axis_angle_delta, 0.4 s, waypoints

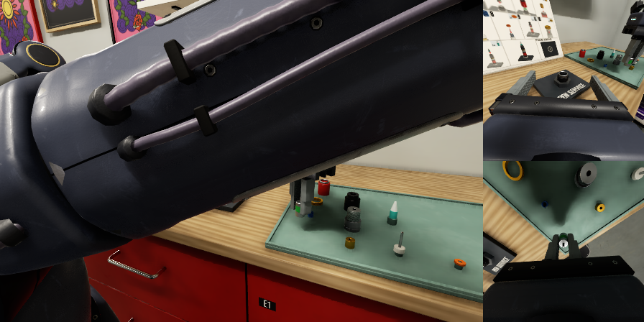R 453 -327 68, 0 0 -100, -60 -80 0, 17. L 502 -61 64, 73 -68 -9, -68 -73 0, 110. Base. Camera 16 -403 288, 87 40 -29, 41 -91 -3

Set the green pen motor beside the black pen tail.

right position: 5.1 13.7 4.5; rotation: 0.02 0.89 0.46 0.2; gripper: 1.1
left position: 0.0 0.0 0.0; rotation: -0.78 -0.61 0.14 0.1
base: 0.0 0.0 0.0
